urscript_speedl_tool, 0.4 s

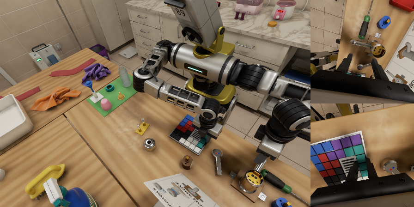R 140 686 382, 0 100 0, 76 0 -65, 24. L 286 557 241, 0 100 0, -65 0 -76, 57. Base. Camera 714, -9 74 67, 99 13 0

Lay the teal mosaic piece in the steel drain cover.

speedl(in_tool([0.000, -0.001, 0.001, -0.02, 0.00, 0.00]), a=5) # right
rq_move(165) # right
speedl(in_tool([0.000, 0.000, 0.000, 0.00, 0.00, 0.00]), a=5) # left
rq_move(122) # left
set_base([0.000, 0.000, 0.000])
